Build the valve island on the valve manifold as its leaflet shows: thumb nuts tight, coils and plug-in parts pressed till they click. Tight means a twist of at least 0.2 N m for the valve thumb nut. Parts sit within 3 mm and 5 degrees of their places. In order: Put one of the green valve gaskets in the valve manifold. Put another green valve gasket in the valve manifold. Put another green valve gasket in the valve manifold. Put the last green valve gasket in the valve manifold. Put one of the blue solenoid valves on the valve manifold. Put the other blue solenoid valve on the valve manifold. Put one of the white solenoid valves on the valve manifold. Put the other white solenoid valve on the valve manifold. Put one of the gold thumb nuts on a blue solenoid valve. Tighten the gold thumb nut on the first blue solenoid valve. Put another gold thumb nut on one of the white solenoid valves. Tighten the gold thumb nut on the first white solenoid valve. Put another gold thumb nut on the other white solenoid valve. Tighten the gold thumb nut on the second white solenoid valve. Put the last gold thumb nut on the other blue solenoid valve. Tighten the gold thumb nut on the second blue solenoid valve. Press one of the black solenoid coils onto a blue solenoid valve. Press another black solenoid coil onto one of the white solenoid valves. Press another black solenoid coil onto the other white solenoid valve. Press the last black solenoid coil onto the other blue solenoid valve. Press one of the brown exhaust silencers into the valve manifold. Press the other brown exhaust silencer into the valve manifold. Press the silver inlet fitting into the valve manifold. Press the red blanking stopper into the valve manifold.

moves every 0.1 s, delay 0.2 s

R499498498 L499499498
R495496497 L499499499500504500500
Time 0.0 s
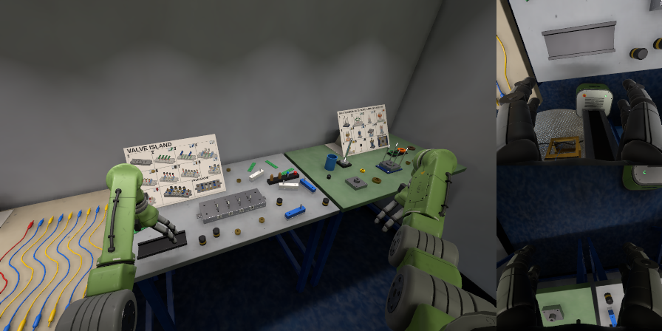C534 R634646375501600501402501478126t518426647i518574647m482574647r482426647e590601314 L419644356500600500598500521126t518574647i518426647m482426647r482574647e435607283 E487534

R489493496 L498498499500510500500
R483492493 L497497499500515500500
R481492491 L496498499500517500500
R481492490 L496498499500518500500
R481492489 L496497500500519500500
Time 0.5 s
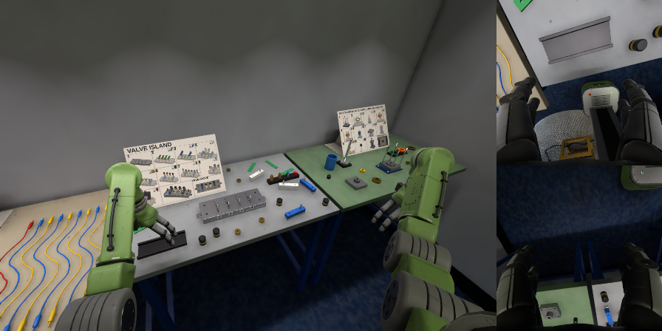C534 R629644373501600501402501478126t518426647i518574647m482574647r482426647e588605313 L419643356500600500600500505126t518574647i518426647m482426647r482574647e435607284 E487534

R479492487 L496497499501520500500
R476490484 L495497498501525499500
R472490480 L494496498500530500500
R470490478 L493495499500533500500
R470490477 L493495497500540500500
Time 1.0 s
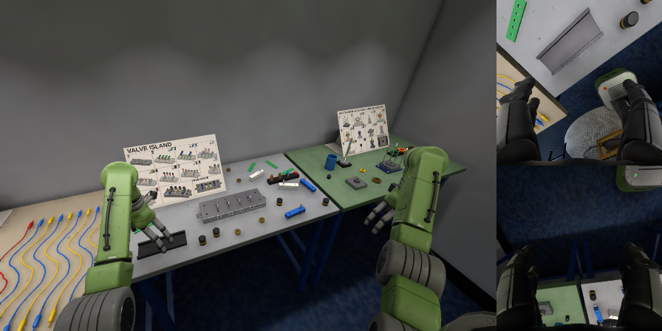C534 R618640367501600502402502478126t518426647i518574647m482574647r482426647e581605307 L417642356500600500593500463126t518574647i518426647m482426647r482574647e433608285 E487534

R470491476 L493494496500548500500
R477494481 L493493494500551500500
R486496488 L493494493500551500500
R494498494 L494494492500552500500
L494494491500552500500
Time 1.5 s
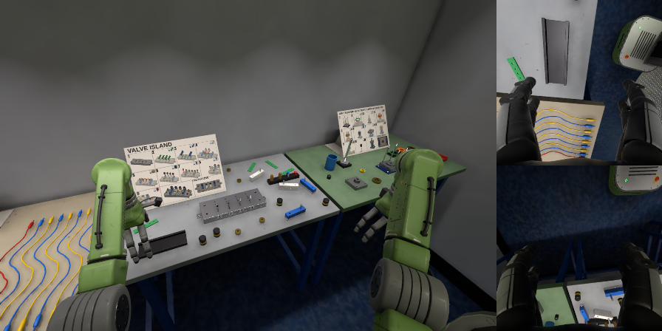C534 R605636357501600502402502478126t518426647i518574647m482574647r482426647e570601294 L414639354500600500534500406126t518574647i518426647m482426647r482574647e432606285 E487534

R499500499 L494494489500552500500
L495494487500552500500
L495494486500551500500
L495494486499549500500
L495494486499543500500
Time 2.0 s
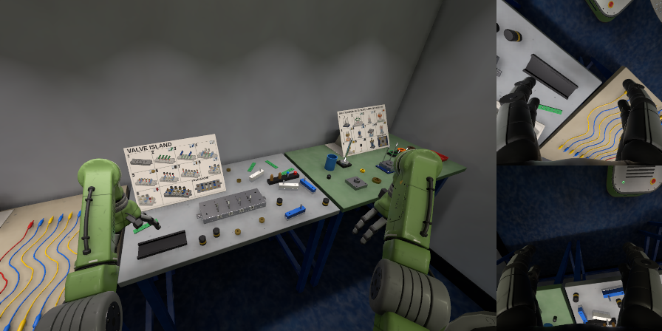C534 R603636356501600501402501478126t518426647i518574647m482574647r482426647e568600292 L410636348500600501440501420126t518574647i518426647m482426647r482574647e431604280 E487534

R500499499 L497495488500535500500
L498497491500525500500
L499498494499515500500
L499499497499507500500
Le502489497
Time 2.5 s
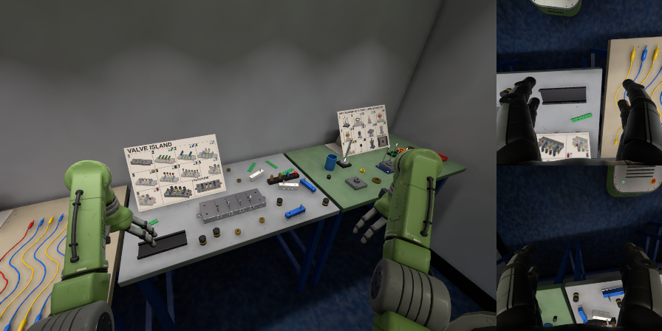C534 R603636356501600501402501478126t518426647i518574647m482574647r482426647e569600293 L408634343500600500403500474126t518574647i518426647m482426647r482574647e431601275 E487534

Le502488496
Le502489496
Le502489496
Le502489496
R499499498 L500499498
R499498497 L499499497
Le502489495
Le502490496
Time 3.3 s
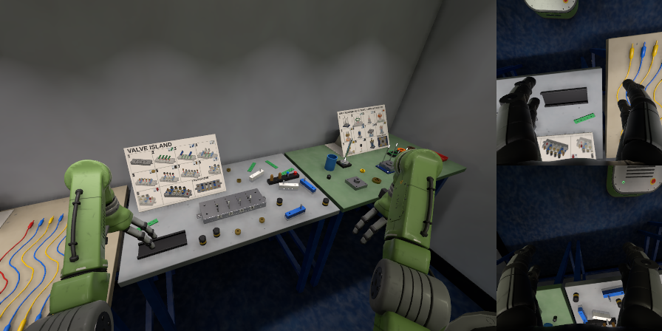C534 R603636356501600501402501478126t518426647i518574647m482574647r482426647e569600293 L408634343500600500402500478126t518574647i518426647m482426647r482574647e431600275 E487534

R499499499 Le502489496
Le502489496
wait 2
R499497499 L500497498
R499492498e500493501 L500492498e500493500
R499484498e500485500 L500485499e500485501
R500477498e500479501 L499477499e500479501
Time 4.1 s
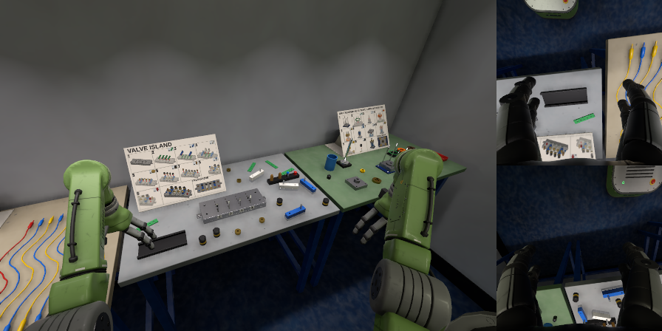C534 R603635355501600501402501478126t518426647i518574647m482574647r482426647e568599292 L408633342500600500402500478126t518574647i518426647m482426647r482574647e431600275 E487534

R500473499e500475501 L499473498e500475501
R500473499e500475501 L499474498e500475501
R499475499e500477501 L500476499e500477501
R499478499e500479501 L500479499e500479501
R499480499e500481501 L499480499e500481501
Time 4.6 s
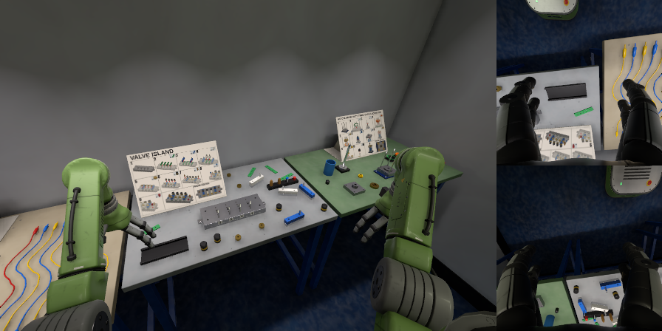C534 R603634356501600501402501478126t518426647i518574647m482574647r482426647e568598293 L408632342500600500402500478126t518574647i518426647m482426647r482574647e431598275 E487534

R499484498e500485500 L499484498e500484500
R499491498e499491500 L499491498e500491500
hold
L500499499
hold
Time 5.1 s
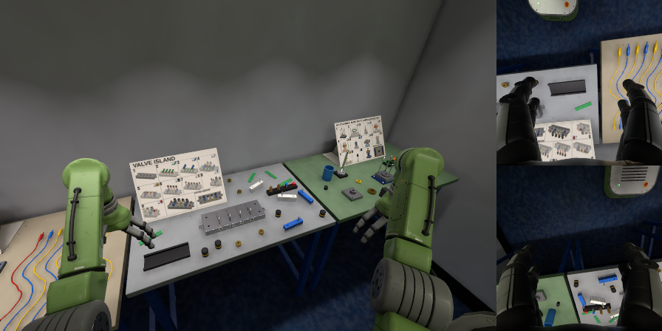C534 R603634355501600501402501478126t518426647i518574647m482574647r482426647e568598292 L408633342500600500402500478126t518574647i518426647m482426647r482574647e432599275 E487534

hold
hold
B503501501
B509502503
B517504505
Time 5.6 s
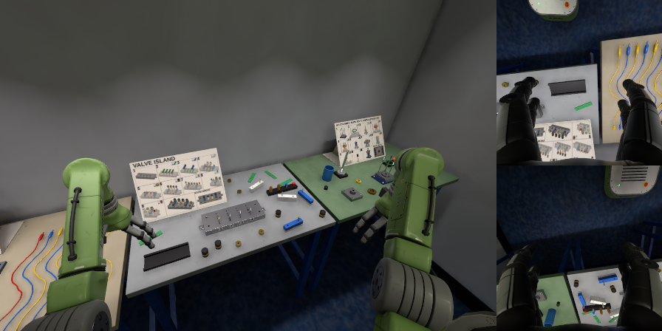C534 R603634355501600501402501478126t518426647i518574647m482574647r482426647e568598292 L408632342500600500402500478126t518574647i518426647m482426647r482574647e432598275 E487534

B524507507
B532509509
B538510511
B543511512
B547513513
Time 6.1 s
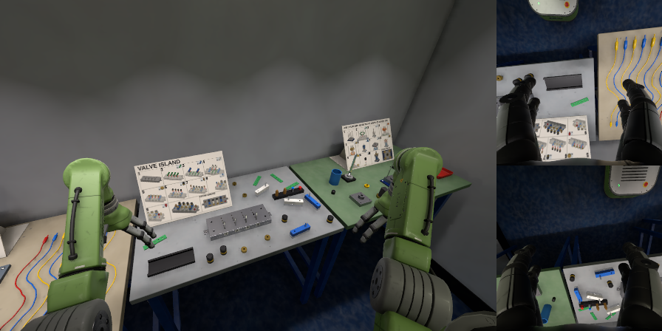C534 R603634356500600501402501478126t518426647i518574647m482574647r482426647e567598294 L407632343500600500402500478126t518574647i518426647m482426647r482574647e430599276 E487534

B550514515
B551514515
B551514515
B550514515
B548513514
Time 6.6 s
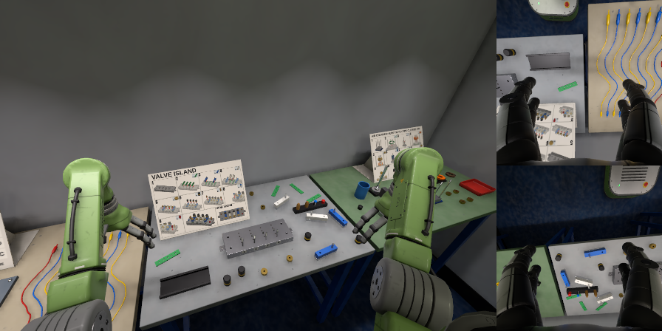C534 R603634356501600501402501478126t518426647i518574647m482574647r482426647e568598292 L408632342500600500402500478126t518574647i518426647m482426647r482574647e431599275 E487534

B544512513
B540511512
B534509510
B527507508
B520505506
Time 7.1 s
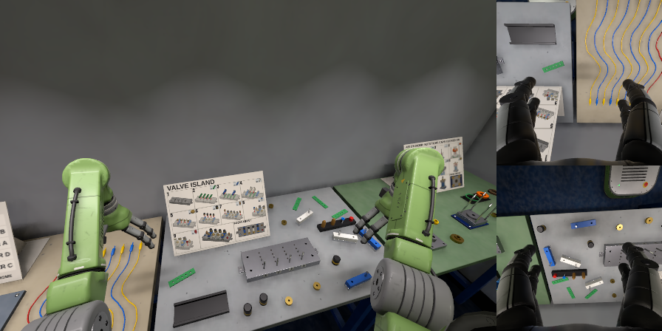C534 R603634355501600501402501478126t518426647i518574647m482574647r482426647e569598291 L408633342500600499402500478126t518574647i518426647m482426647r482574647e432598273 E487534

B513503503
hold
hold
hold
hold
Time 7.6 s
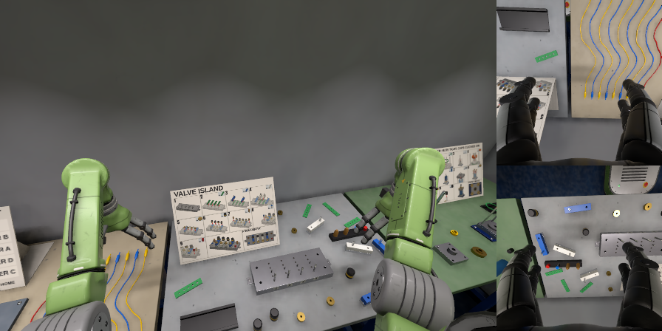C534 R604634354501600501402501478126t518426647i518574647m482574647r482426647e569598291 L408633341500600499402500478126t518574647i518426647m482426647r482574647e432598273 E487534

hold
hold
hold
hold
hold
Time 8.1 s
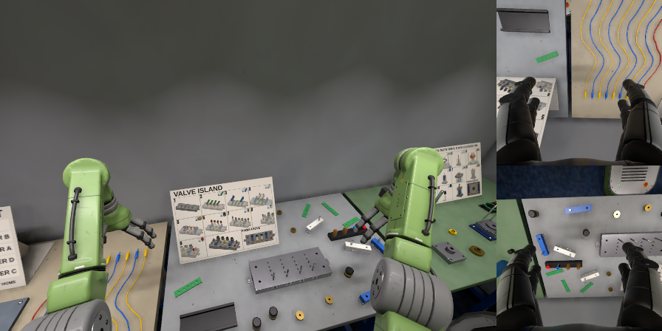C534 R603634356501600501402501478126t518426647i518574647m482574647r482426647e568598293 L408633342500600500402500478126t518574647i518426647m482426647r482574647e431598275 E487534

hold
E501503
E509521
E523551
E536581
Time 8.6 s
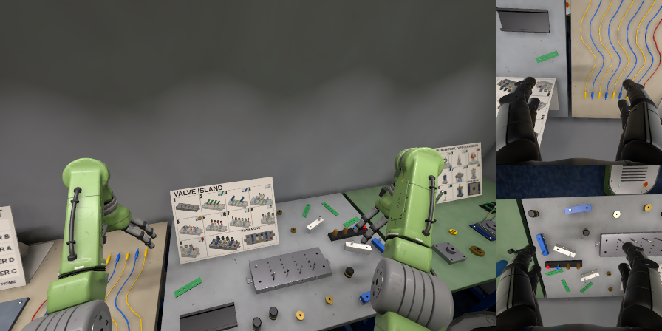C534 R603634355501600501402501478126t518426647i518574647m482574647r482426647e568598292 L408632342500600500402500478126t518574647i518426647m482426647r482574647e431598275 E487534

E542595
E539588
E527561
hold
hold
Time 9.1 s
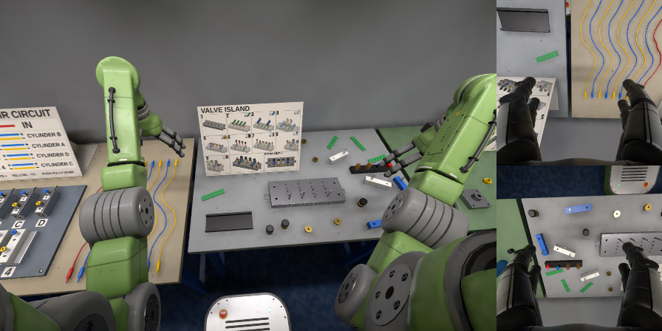C556 R624626339501600501400501495126t518426647i518574647m482574647r482426647e578590283 L429624360500600500400500495126t518574647i518426647m482426647r482574647e441590289 E497556

hold
hold
hold
hold
hold
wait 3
